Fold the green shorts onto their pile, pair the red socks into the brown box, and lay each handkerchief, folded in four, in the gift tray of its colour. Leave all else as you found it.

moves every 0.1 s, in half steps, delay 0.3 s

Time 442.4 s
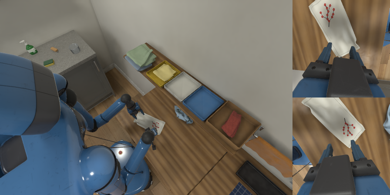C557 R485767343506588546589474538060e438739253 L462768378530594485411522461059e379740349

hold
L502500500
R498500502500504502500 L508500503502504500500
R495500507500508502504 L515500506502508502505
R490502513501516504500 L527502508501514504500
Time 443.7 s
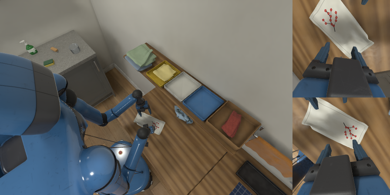C557 R480769350511589545598483509071e441739254 L475770381516596479402515490071e397738359

R485516520503528508505 L517516490501528506506
R487518521501528510500 L514518486501530506500
R491520521501530508500 L508522483503530506500
R495524522503528508500 L503524480503528506500
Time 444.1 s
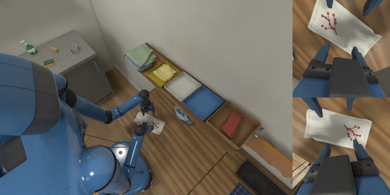C557 R477773355515589543599490486075e443739256 L480773381505597477401509514074e406735362

R497526520503526506500 L499526480503524506500
R500522514501520504500 L498522484501518504500
R499514510502512502500 L498514488500512502500
R499506506 L499506494500506500500
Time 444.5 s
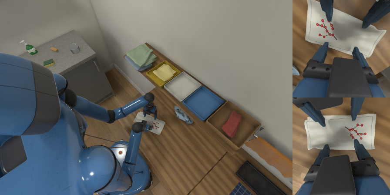C557 R475778360518590540593497465080e445740260 L482778377495598478407503536080e411733362

L498502498502502500500
hold
hold
R500502498
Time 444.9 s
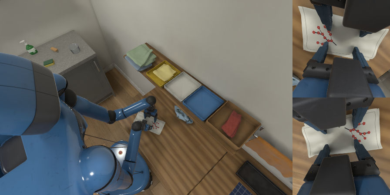C557 R475781362520590539589500455080e445740262 L482781374491597480411501545080e412733361

R500508500 L500506500
R500512500 L500512500
R500512500 L500512500
R500512498 L500510500
